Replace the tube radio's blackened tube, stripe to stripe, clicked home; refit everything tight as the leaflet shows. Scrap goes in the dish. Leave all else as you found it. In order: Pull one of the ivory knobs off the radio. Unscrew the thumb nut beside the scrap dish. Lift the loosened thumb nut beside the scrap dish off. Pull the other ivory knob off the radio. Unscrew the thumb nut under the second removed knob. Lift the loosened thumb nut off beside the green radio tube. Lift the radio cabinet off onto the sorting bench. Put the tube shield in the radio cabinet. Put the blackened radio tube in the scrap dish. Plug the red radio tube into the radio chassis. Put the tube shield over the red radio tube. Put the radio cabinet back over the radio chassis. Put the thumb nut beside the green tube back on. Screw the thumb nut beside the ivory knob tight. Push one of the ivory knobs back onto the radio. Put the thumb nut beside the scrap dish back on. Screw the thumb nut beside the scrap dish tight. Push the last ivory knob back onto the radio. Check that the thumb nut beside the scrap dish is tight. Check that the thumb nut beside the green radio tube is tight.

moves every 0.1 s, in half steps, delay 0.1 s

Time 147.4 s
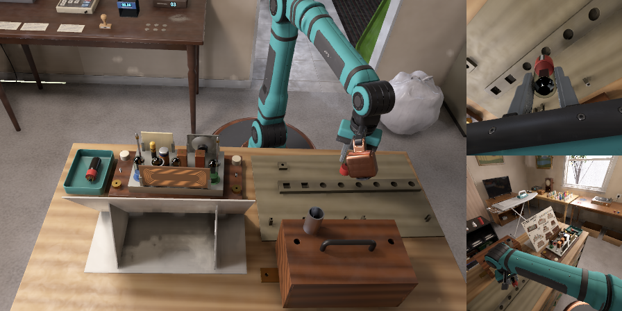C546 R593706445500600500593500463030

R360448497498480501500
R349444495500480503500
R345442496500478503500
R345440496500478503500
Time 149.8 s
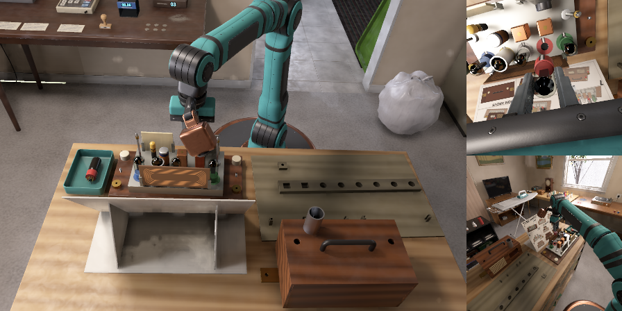C546 R481685440500600500600500499030

hold
hold
R504496502
R505496504
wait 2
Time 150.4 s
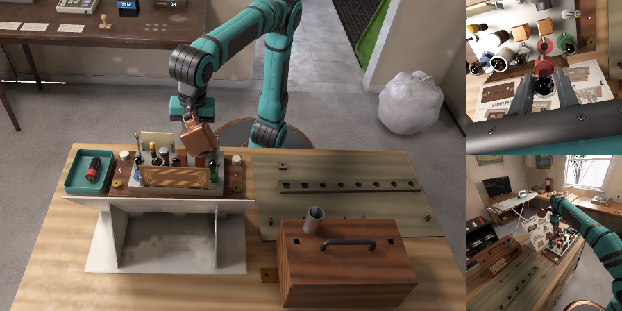C546 R481685440500600500600500499030

hold
hold
R502520503
R502544503500502500500
R502568503
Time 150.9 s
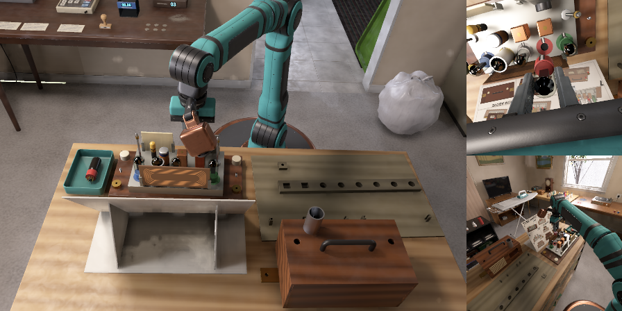C546 R481687440500600500600500499030

R502582503
R502590503
R502590503
R502582503
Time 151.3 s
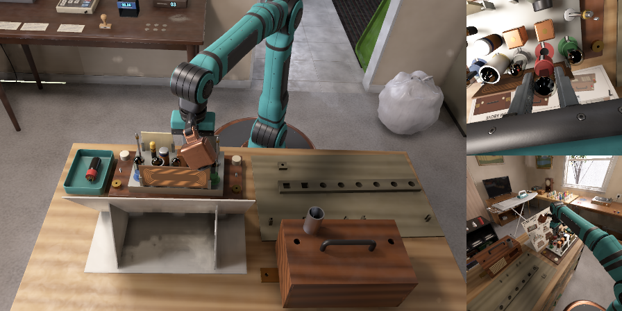C546 R481699440500600501600500498030

R502568503
R502552503
R501540502
R501530502
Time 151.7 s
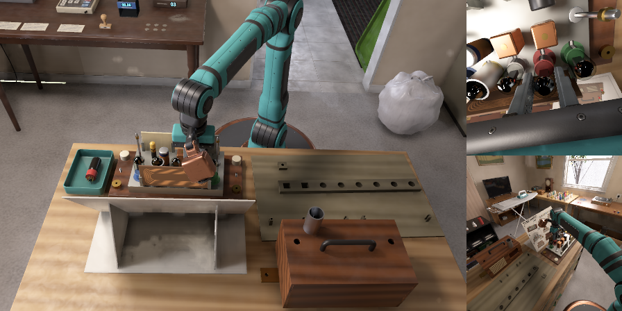C546 R481710440500600501600500498030

R501526502
R501522502
R502516503
R502510503
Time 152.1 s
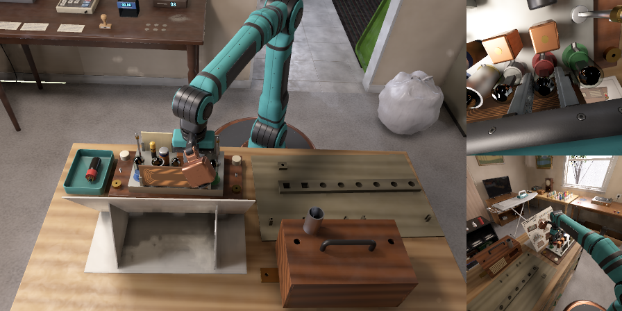C546 R481715440500600500600500499030

hold
hold
hold
R502498503
R502494503
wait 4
R502498503500500500514
R502498503500500500511
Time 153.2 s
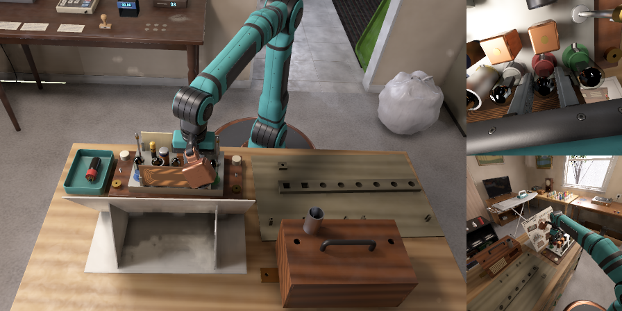C546 R481715440500600500600500499044

hold
hold
hold
hold
R501472502
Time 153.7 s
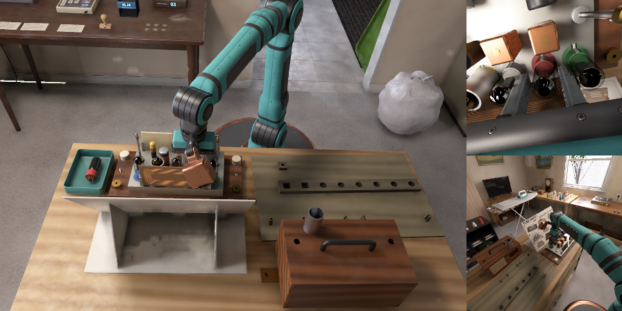C546 R482715440500600500600500499041

R501442502
R501404502
R504376502
R514362499
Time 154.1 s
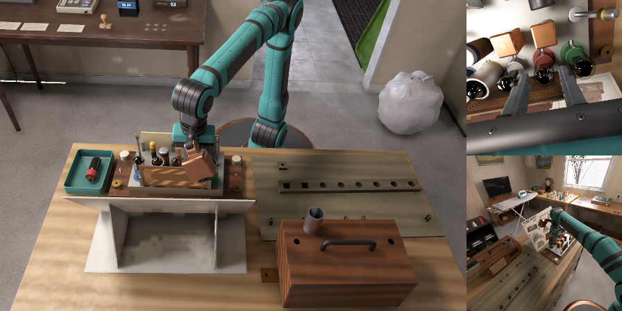C546 R481704440500600500600500499041

R531362495
R564384485
R597414476
R623448468
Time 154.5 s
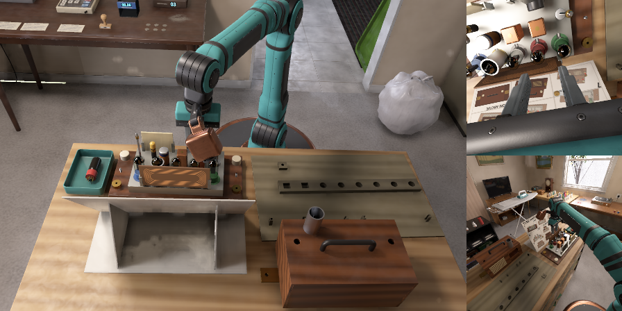C546 R488686438500600500600500499041

R640472463
R646486461
R646492459
R645494450
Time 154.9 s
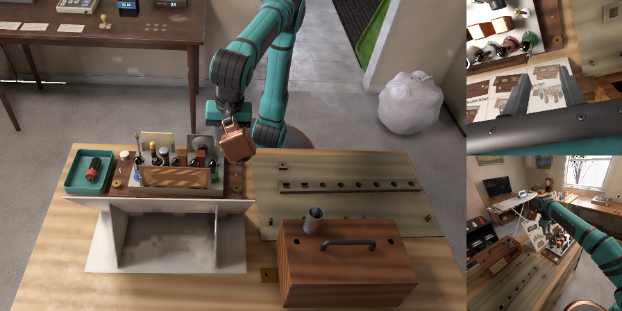C546 R509683432499600500600501499041

R640494441499500498505
R632496427
R624496415
R614498403
